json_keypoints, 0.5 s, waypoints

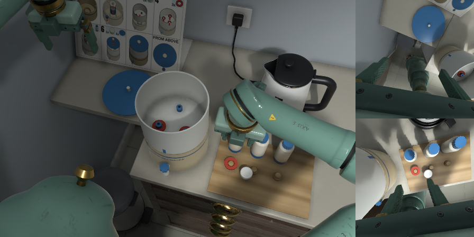R 428 -241 199, 13 -2 -99, -16 -99 0, 52. L 560 190 353, 0 0 -100, 0 -100 0, 110. Camera 60 -184 919, 49 12 -86, 14 -99 -6
{"right": {"points": [412.2, -238.8, 318.3, 433.9, -205.7, 199.5, 422.2, -276.6, 199.3]}, "left": {"points": [560.1, 189.6, 472.6, 560.1, 124.5, 352.6, 560.0, 254.5, 352.6]}}

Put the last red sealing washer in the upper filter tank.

{"right": {"points": [420.1, -244.6, 177.6, 426.8, -205.3, 58.8, 444.4, -275.0, 58.5]}, "left": {"points": [560.3, 189.5, 472.5, 560.3, 124.5, 352.5, 560.2, 254.5, 352.5]}}
